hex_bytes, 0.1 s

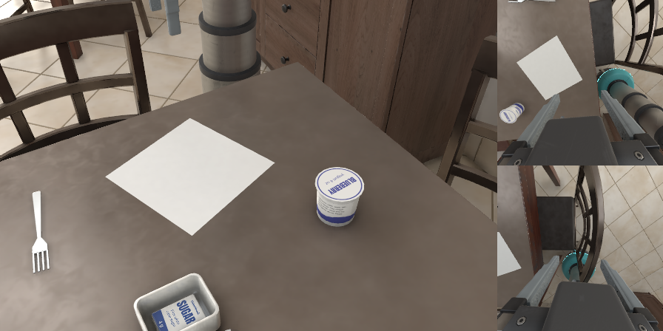R -416 324 932, 0 100 0, -44 0 90, 80. L -140 360 731, 0 100 0, -44 0 90, 80. Camera 1338, -2 68 73, 100 2 0

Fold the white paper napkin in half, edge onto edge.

7FF8008008017FF7FF0008008008008018007FF800
